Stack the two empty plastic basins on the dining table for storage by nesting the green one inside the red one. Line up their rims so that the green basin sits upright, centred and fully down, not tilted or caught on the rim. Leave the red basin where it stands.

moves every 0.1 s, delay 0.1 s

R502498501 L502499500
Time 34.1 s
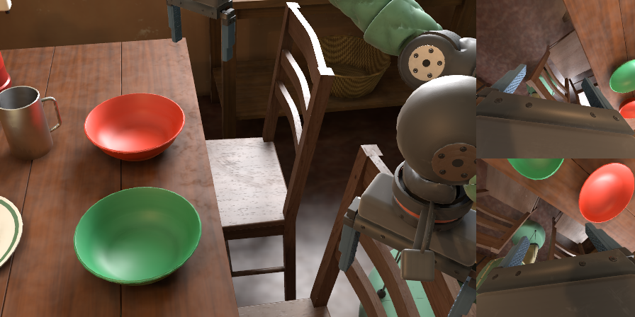C540 R485620474499600496420502561110e518592592 L546621337499600503417497555110e659614321

R503500498
R504504495500499501495
R505511489501497502500
R507517482501495503489
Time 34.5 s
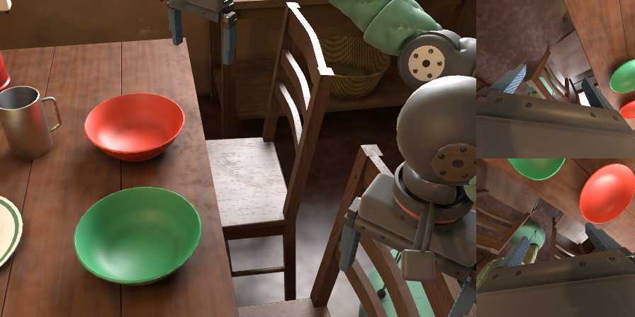C540 R485621472499600497420501560108e518591591 L546621337499600503417497555110e659614321

R509524476501494505500
R511529472501493506493
R512534469501492506500
R511537467501491507492 L502498501
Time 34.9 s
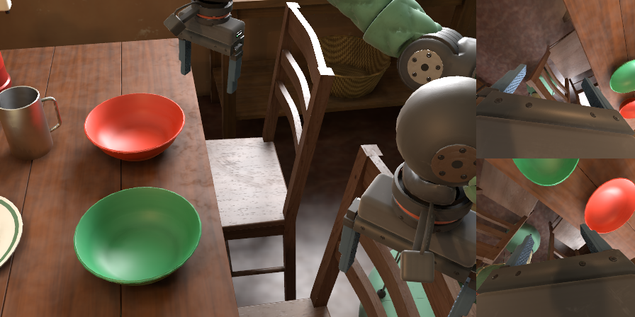C540 R489633462492600499415494552092e515588585 L546621337499600503417497555110e659614321

R509539466501490508500
R509538465501489508491
R508538466501488508500
R505537467502488509491
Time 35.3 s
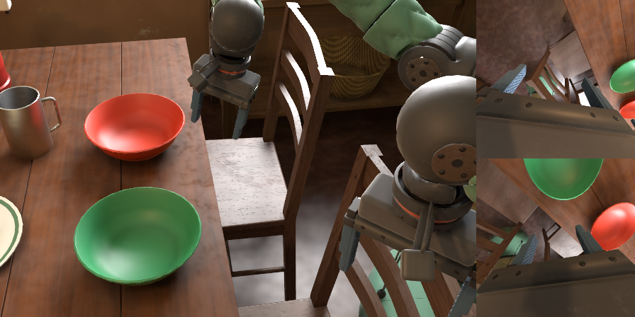C540 R492650448481598499409483539075e510581572 L546621337499600503417497555110e659614321

R504537470502487509500
R503534473501487509492
R502532477501488509500
R500528480501488509493 L501498501
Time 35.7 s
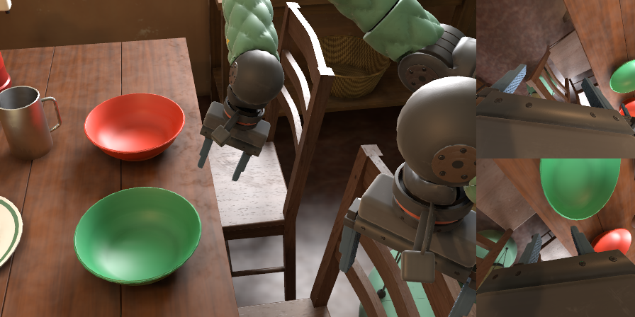C540 R493665436469595498407470521058e507574555 L546621337499600503417497555110e659614321

R498525484501489508500
R497522487501489508494
R496518491501490507500
R495514494502491507496
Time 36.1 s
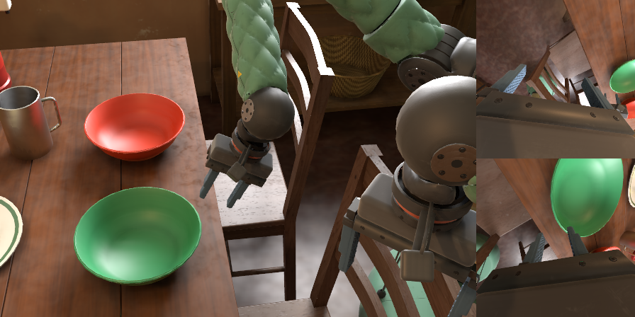C540 R492676429459591495409459506045e504572543 L546621337499600503417497555110e659614321

R495511496501492506500 L502498501
R496508497501493505500
R497505498501495503500
R498503499500497502500
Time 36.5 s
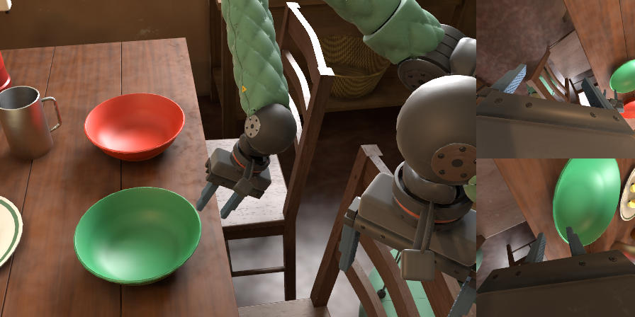C540 R489681427453588492412453495041e503572538 L546621337499600503417497555110e659614321

R499501499500499502500
hold
hold
hold
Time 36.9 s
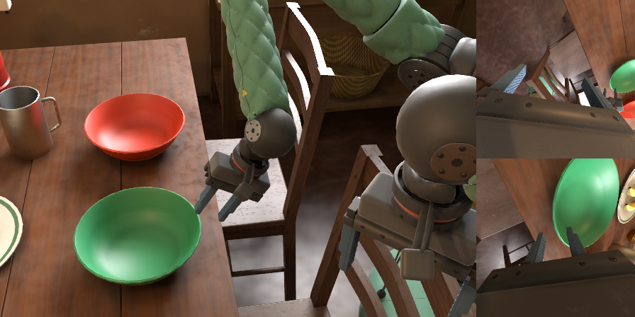C540 R488682427452587491413451494041e503572537 L546621337499600503417497555110e659614321

hold
R501497501
R502496501
hold
hold
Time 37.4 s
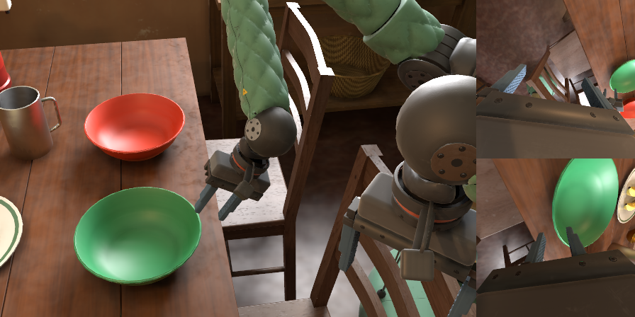C540 R488682427452587491413451494041e503572537 L546621337499600503417497555110e659614321

R502498501
hold
R501498501500500500497
R500500500
R498503500
R496508500500500499500
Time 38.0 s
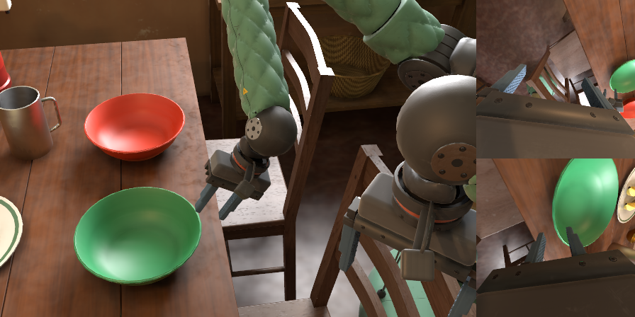C540 R488682427452587491413451494038e503572538 L546621337499600503417497555110e659614321

R494512500500500499494
R492514499500499499500
R491515498500499499497
R491515498500500498500
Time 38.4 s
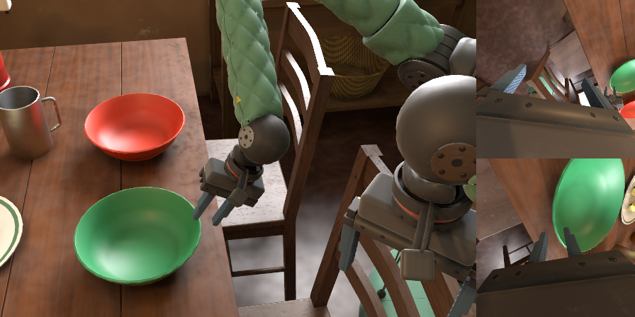C540 R486687427453588491412452493032e501574536 L546621337499600503417497555110e659614321

R493513498
R495510499500500499500
R497506500
R499502501
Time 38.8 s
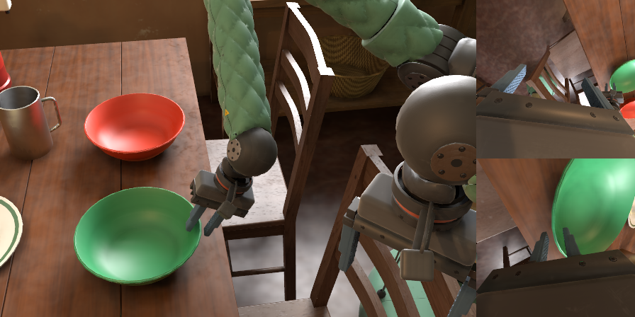C540 R482693426455589491411454493029e498577534 L546621337499600503417497555110e659614321

hold
R501498500
hold
R501498500500500500471
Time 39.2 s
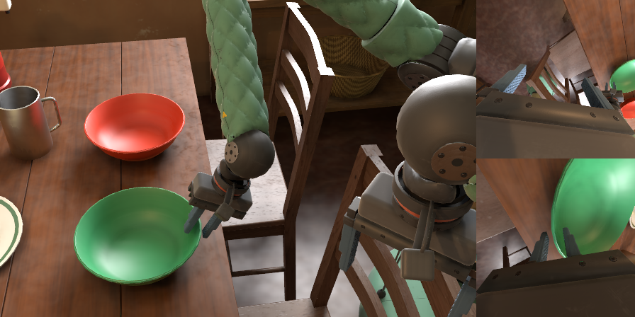C540 R481694426455589491411455493029e498578534 L546621337499600503417497555110e659614321

hold
hold
hold
hold
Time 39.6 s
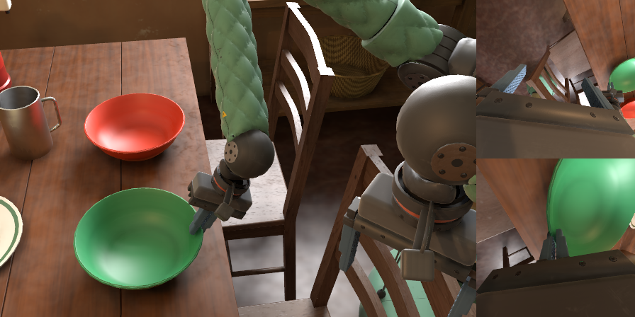C540 R481694426455589491411454493005e498578534 L546621337499600503417497555110e659614321

hold
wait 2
R501496501
R501492501
R501485501
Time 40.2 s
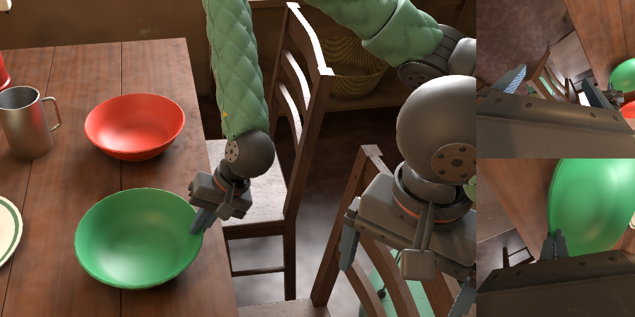C540 R481694426455589491411455493004e498578534 L546621337499600503417497555110e659614321

R502479502
R502474503
R501473504
R500473506
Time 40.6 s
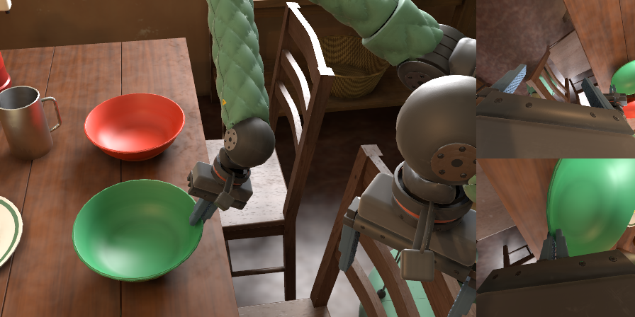C540 R481687427456589491411455493004e500576538 L546621337499600503417497555110e659614321

R500474508
R499475510
R499477512
R498480514
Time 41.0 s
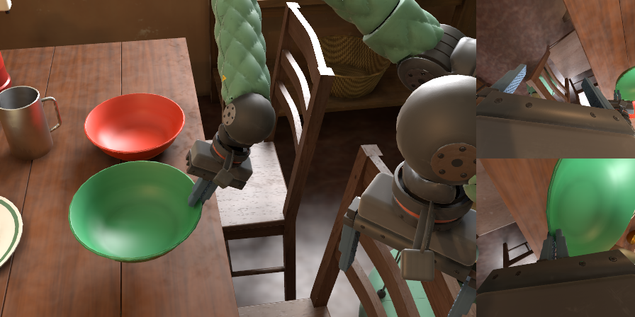C540 R481677430456589491411455493004e503574545 L546621337499600503417497555110e659614321

R499483515
R499485515
R499488513
R499491510
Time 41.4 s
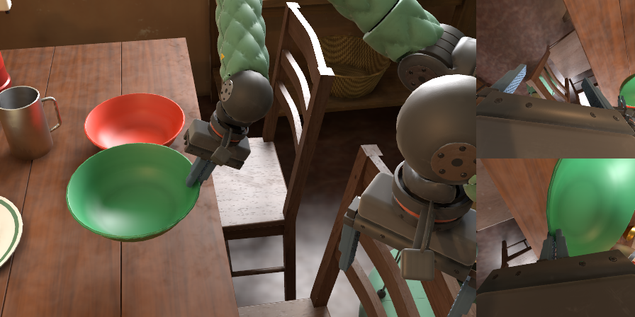C540 R480670435456589491411455493004e506575555 L546621337499600503417497555110e659614321

R500494506
R501496503
hold
hold
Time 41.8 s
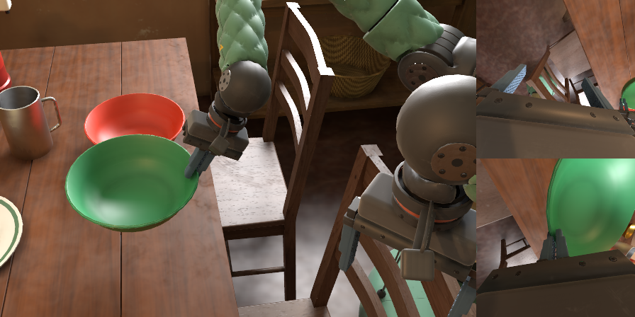C540 R479668438456589491411455493004e507576558 L546621337499600503417497555110e659614321

R501498503
R501498505
R500498510
R499497514
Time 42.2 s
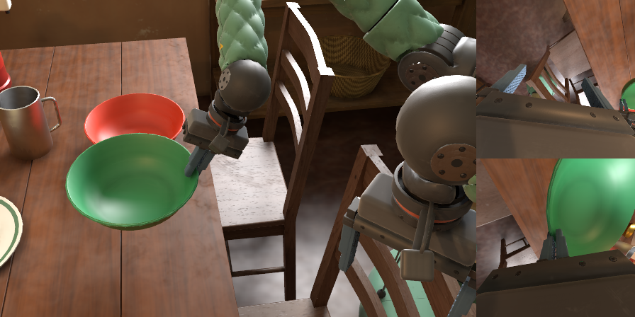C540 R479668440456589491411455493004e507576560 L546621337499600503417497555110e659614321

R499496519
R498496523
R497497526
R497497529
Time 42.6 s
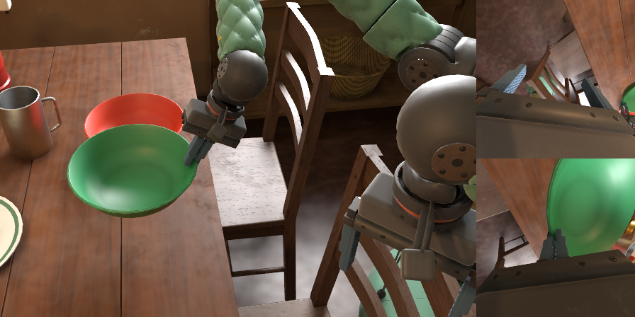C540 R478668448456589491411455493004e508581569 L546621337499600503417497555110e659614321

R496497532499500500500
R495495535e514512530
R494495537e523493526
R495495539e527486523
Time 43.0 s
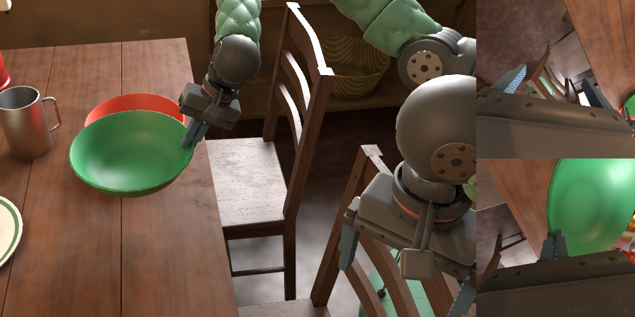C540 R475667461456589489411455493004e514588583 L546621337499600503417497555110e659614321

R496496539e527489523
R495496540e527492523
R493496542e529491523
R493496543499500500500e531491522
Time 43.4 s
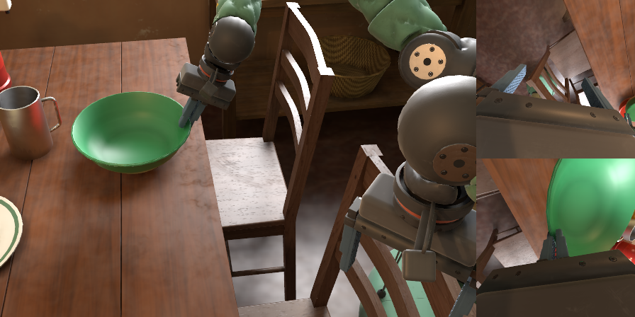C540 R473666478456589490411455493004e528582595 L546621337499600503417497555110e659614321

R493496542
R493496542
R493498540
R494501539500501500500
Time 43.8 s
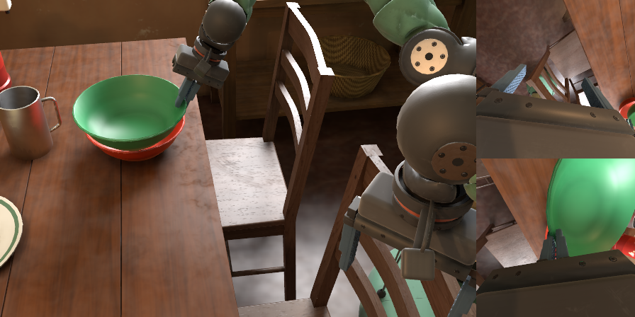C540 R469666495457589489411456493004e543577605 L546621337499600503417497555110e659614321

R495503537
R495505535
R496509531
R498513525500500500500
